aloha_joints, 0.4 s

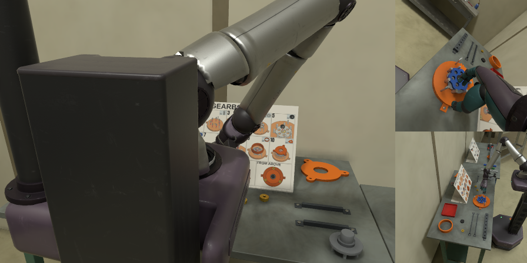R joints 40 67 36 109 4 24 -116, 416 56 110, 1 1 -100, -3 100 1, 50, tips 15 13 125, 24 78 126, 6 77 126, -10 40 66, -22 39 60. Torso joints 915. Base. Camera -351 -159 586, 89 27 -36, 28 -96 -1
[0.706, 1.170, 0.634, 1.908, 0.070, 0.411, -2.020, 0.52, 0.015, 0.013, 0.125, 0.024, 0.078, 0.126, 0.006, 0.077, 0.126, -0.010, 0.040, 0.066, -0.022, 0.039, 0.060, 0.915, 0.000, 0.000, 0.000]

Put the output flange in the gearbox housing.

[0.945, 1.131, 0.582, 1.834, 0.001, 0.653, -2.173, 0.37, 0.015, 0.019, 0.124, 0.024, 0.073, 0.124, 0.006, 0.073, 0.124, -0.010, 0.041, 0.066, -0.021, 0.039, 0.060, 0.914, 0.000, 0.000, 0.000]
